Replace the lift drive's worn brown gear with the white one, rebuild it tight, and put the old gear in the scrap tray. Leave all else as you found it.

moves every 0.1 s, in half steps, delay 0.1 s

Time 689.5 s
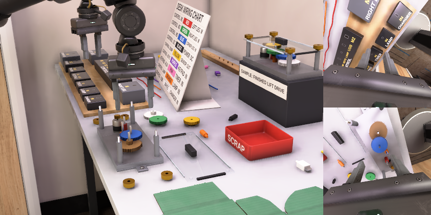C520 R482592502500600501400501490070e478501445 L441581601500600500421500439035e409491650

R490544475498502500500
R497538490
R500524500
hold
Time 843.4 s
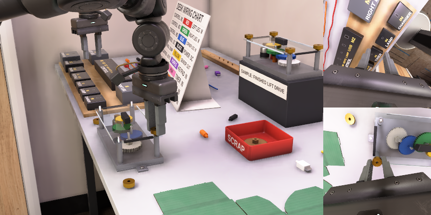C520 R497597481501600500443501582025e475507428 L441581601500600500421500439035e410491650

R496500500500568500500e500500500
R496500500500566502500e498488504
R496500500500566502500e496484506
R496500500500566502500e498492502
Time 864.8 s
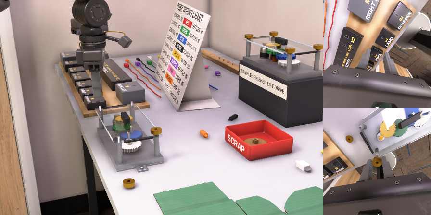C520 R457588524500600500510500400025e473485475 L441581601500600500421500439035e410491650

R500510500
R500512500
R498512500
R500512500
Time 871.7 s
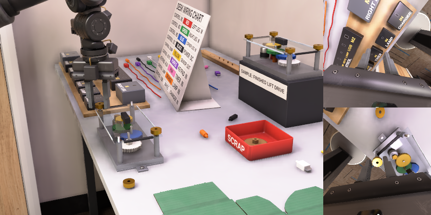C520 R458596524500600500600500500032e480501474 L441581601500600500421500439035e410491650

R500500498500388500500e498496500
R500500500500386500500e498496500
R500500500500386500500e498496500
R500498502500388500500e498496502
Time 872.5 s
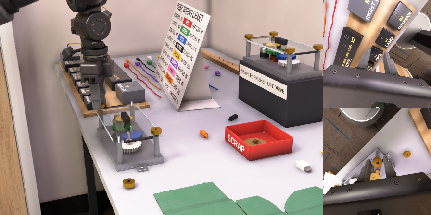C520 R458597524500600500506500600032e480499474 L441581601500600500421500439035e410491650

R500500500500388500500e498498502
R500500500500386500500e498496502
R500500500500388500500e498496502
R500500500500388500500e498496500
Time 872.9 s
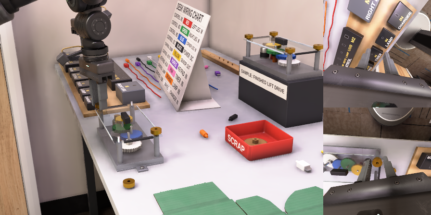C520 R458597524500600500432500574032e479499475 L441581601500600500421500439035e410491650

R500500500500388500500e498496500
R500498500500386500500e502500498
R500498500500386500500e504508496
R500500500500388500500e504508496
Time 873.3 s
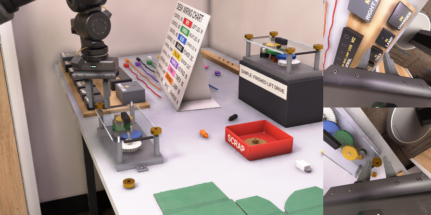C520 R458596524500600500400500502032e479498475 L441581601500600500421500439035e410491650

R500502500500388500500e502502498
R500500500500388500500e500496500
R498500500500388500500e500496502
R498500500500388500500e498496500
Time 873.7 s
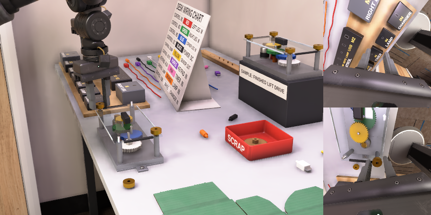C520 R458597524500600500429500430032e479499475 L441581601500600500421500439035e410491650

R500500500500388500500e498496500
R500500498500402500500e498498500
R500498500500422500500e500496502
R498500500500452500500e500498502
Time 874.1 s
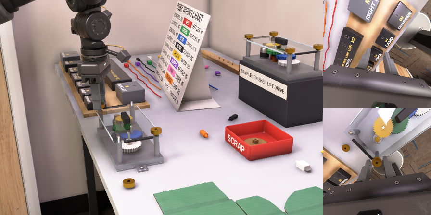C520 R458597524500600500494500400032e479498475 L441581601500600500421500439035e410491650

R500500500500478500500
hold
R500500500498500500496
hold
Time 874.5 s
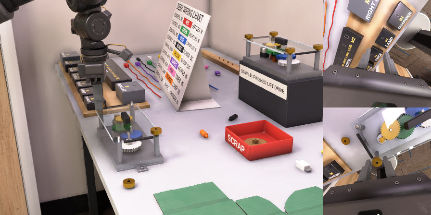C520 R458597524500600500510500400032e479498475 L441581601500600500421500439035e410491650

hold
R500500500500500500496
hold
R500500500502500500496
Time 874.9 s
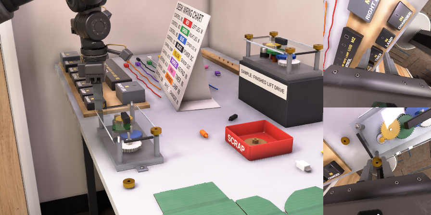C520 R457597524500600499510499401024e479498476 L441581601500600500421500439035e410491650

hold
hold
hold
hold
R500500500500524500500
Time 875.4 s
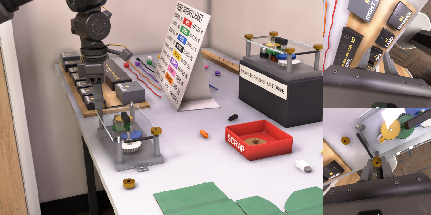C520 R458597524500600500510500401024e479498475 L441581601500600500421500439035e410491650

R500500500500550500500
R500500500500578500500
R500500498500598500500
R500500498500610500500e500500498
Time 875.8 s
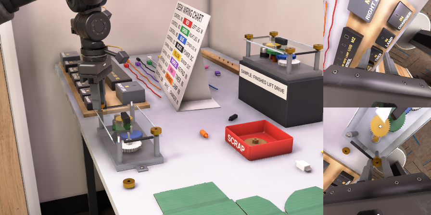C520 R458597524500600500469500405024e479499475 L441581601500600500421500439035e410491650

R500500498500612500500e498498498
R500500496500614500500e500500498
R500498496500612500500
R500498496500612500500
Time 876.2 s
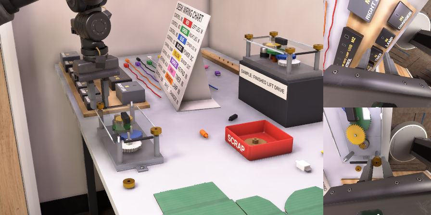C520 R458597525500600500410500456024e479499475 L441581601500600500421500439035e410491650

R500498496500612500500
R500500496500612500500e500502500
R498500496498614500500e498498500
R498498496498612500500
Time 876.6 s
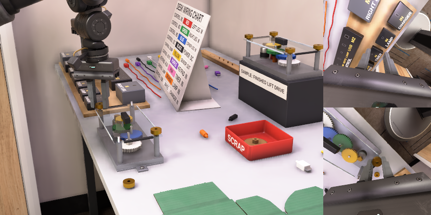C520 R458597525500600501406500534024e480500474 L441581601500600500421500439035e410491650

R498498496500612500500
R498498496500612500500
R498498496500614500500e502500500
R498498496500614502500e500498500
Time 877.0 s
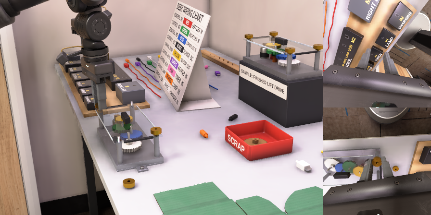C520 R458597524501600500459500591024e480501474 L441581601500600500421500439035e409491650

R496498498500612502500
R496500498500612502500
R496500498500612500500
R496500498500612500500e500502500
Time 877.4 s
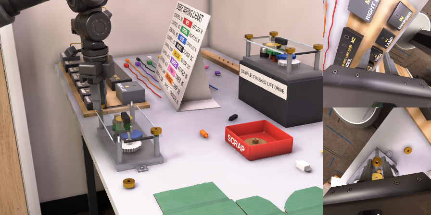C520 R458597524500600500538500593024e480502474 L441581601500600500421500439035e410491650

R496500498500612502500
R496498500500612502500
R498498500500614502500e500500500
R498498500500612500500
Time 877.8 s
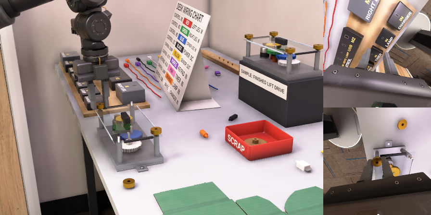C520 R458597524500600500593500537024e481503474 L441581601500600500421500439035e410491650

R498498500500610500500
R498498500500590500500
R500498500500566500500
R500498500500536500500
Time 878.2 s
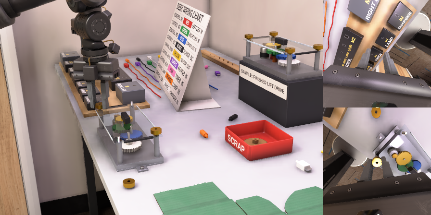C520 R458597524500600500593500464024e481503474 L441581601500600500421500439035e410491650

hold
R500498500500502500500
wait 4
R500496500
hold
hold
R500496500500500500514
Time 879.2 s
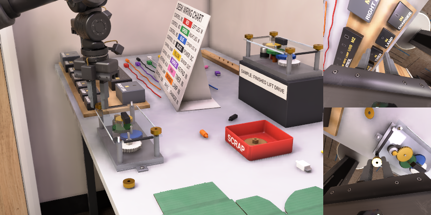C520 R458597524500600500591500459024e481504474 L441581601500600500421500439035e410491650

R500496500500500500508
hold
R500500500500500500496
hold
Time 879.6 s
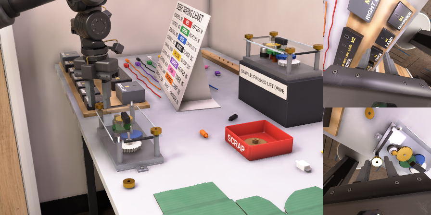C520 R458596524500600500591500458032e481503474 L441581601500600500421500439035e410491650

hold
R498500500500488500500
R498500500500466500500e498494500
R498500500500438500500e498492500
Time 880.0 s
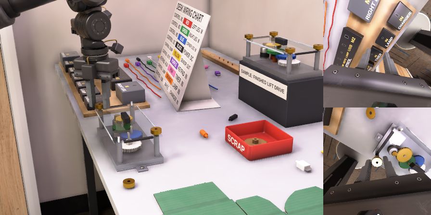C520 R458596524500600500593500464034e481503474 L441581601500600500421500439035e410491650

R500500500500412500500e498494500
R500500498500394500500e500496500
R500500500500388500500e500496500
R500498500500386500500e498496500
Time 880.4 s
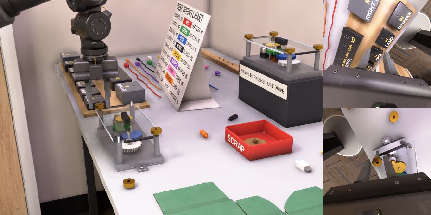C520 R458596524500600500596500527034e481502474 L441581601500600500421500439035e410491650

R500498500500388500503e498496500
R500498500500388500500e498494500
R500500500500388500500e500496500
R500500500500388500496e500496502
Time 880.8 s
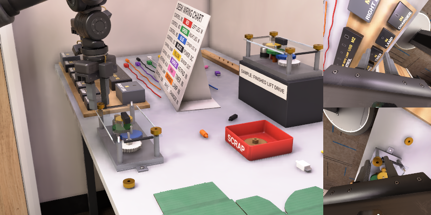C520 R458596524500600500547500588037e480501474 L441581601500600500421500439035e410491650

R500500500500386500500e500496500
R500500500500388500500e498496500
R498500498500388500500e498498500
R500500498500388500500e498496500
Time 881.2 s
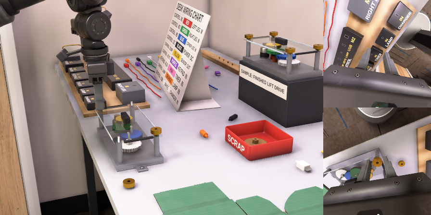C520 R458596524500600500469500595033e480501474 L441581601500600500421500439035e410491650

R500500500500386500500e500496500
R500500500500388500500e500496500
R500500502500388500500e500496500
R500500500500388500500e498496500
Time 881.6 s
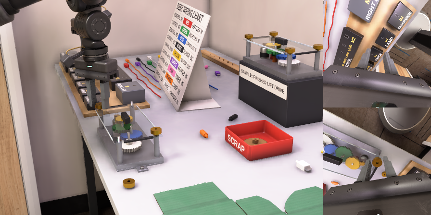C520 R458596524500600500410500543033e480500474 L441581601500600500421500439035e410491650

R500500500500388500500e498496500
R500498500500388500500e500496500
R500498500500388500500e500496500
R500500500500386502500e500496500
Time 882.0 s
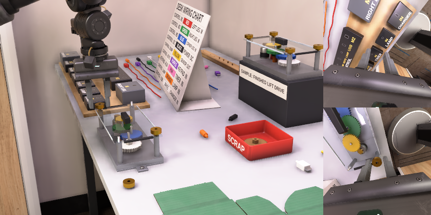C520 R458596524500600500406500465033e479499475 L441581601500600500421500439035e410491650

R498500500500386502500e498496500
R498500500500388500500e498496500
R500500500500388500500e498496500
R500500500500400500500
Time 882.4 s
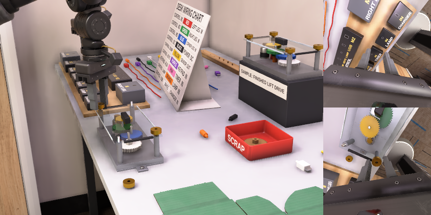C520 R458596524500600500460500408033e479498475 L441581601500600500421500439035e410491650

R500500500500420500500
R500500500500448500500
R500498500500476500500
hold
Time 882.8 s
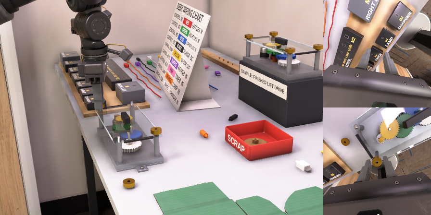C520 R458596524500600500510500400033e479498475 L441581601500600500421500439035e410491650

hold
R500500500500502500496
hold
R500500500500500500500
R500500500500500500496
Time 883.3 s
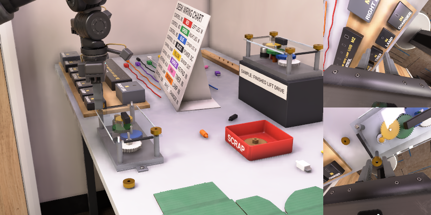C520 R458596524500600500509500400029e479498475 L441581601500600500421500439035e410491650

hold
R500500498500500500496
hold
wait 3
R500500498500522500500
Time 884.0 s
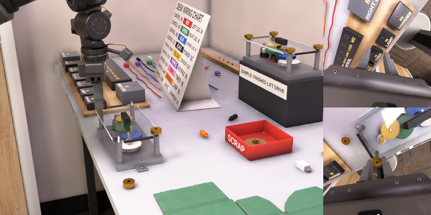C520 R458596524500600500510500400025e479498475 L441581601500600500421500439035e410491650

R500500498500548500500
R500500498500578500500e500500500
R500500500500600500500e500498502
R500500498500612500500
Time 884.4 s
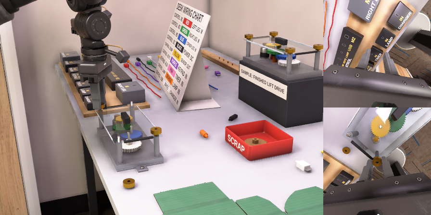C520 R458596524500600500461500408025e479498475 L441581601500600500421500439035e410491650

R500500498500614500500
R500500498500614500500
R500500498500614500500e500500500
R500500498500612500500e498498502
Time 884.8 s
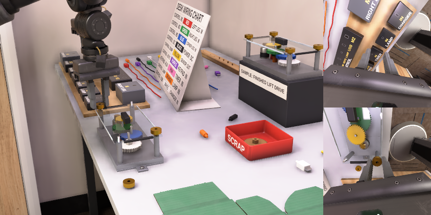C520 R458596525500600501406500465025e480499474 L441581601500600500421500439035e410491650

R498500498498612500500
R498502498498614500500
R498502498500612500500
R498502498500612500500e500504500
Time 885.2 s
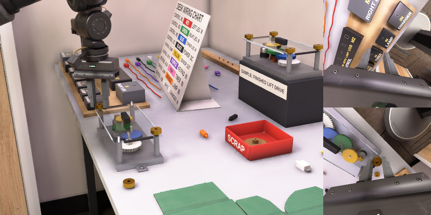C520 R458596525500600500410500543025e480500474 L441581601500600500421500439035e410491650

R498502498500612500500e500500502
R496500498500614500500e500502502
R496500498500612500500e502504500
R496500498500612502500e500504500
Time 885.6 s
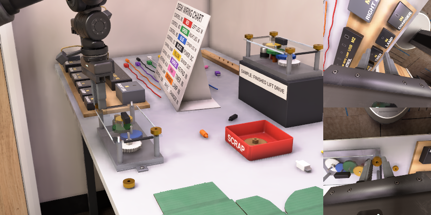C520 R458596524501600500469500595025e480501474 L441581601500600500421500439035e410491650

R496500498500612502500e502504500
R496502498500612502500e502506498
R496502500500614502500e502506498
R496502500500614502500e502506498
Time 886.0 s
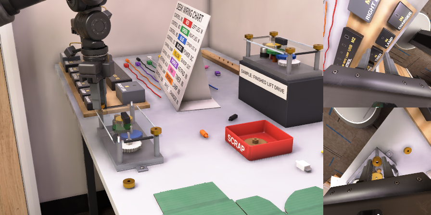C520 R458596524501600500537500593025e480501474 L441581601500600500421500439035e410491650

R496502500500614502500e502506500
R496502500500612500500
R498502500500614500500
R498502500500614502500
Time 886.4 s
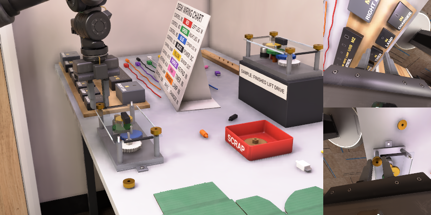C520 R458596524501600500593499537025e480502474 L441581601500600500421500439035e410491650

R498500500500608502500e502504496
R498502500500588500500e500500498
R498502500500568500500
R498502500500538500500
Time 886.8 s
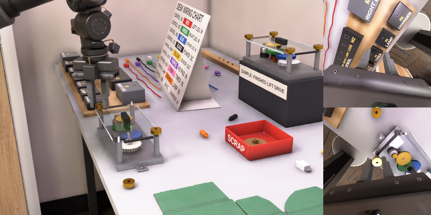C520 R458597524500600500595500469025e481503474 L441581601500600500421500439035e410491650

hold
hold
hold
R500500500500500500500
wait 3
R500500500500500500515
R500500500500500500507
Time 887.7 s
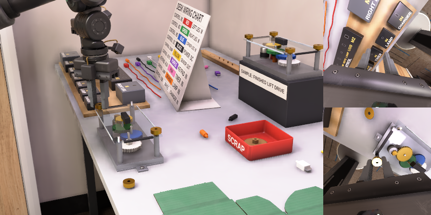C520 R458597524500600499591500458025e481503474 L441581601500600500421500439035e409491650

hold
hold
hold
hold
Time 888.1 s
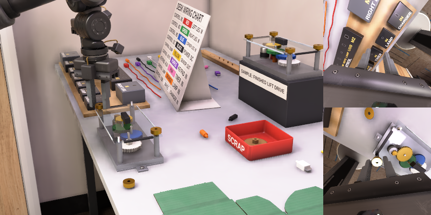C520 R458597524500600499591500458032e481503474 L441581601500600500421500439035e409491650

R500500500500490500500
R500500500500470500500
R500500500500444500500
R500500500500416500500
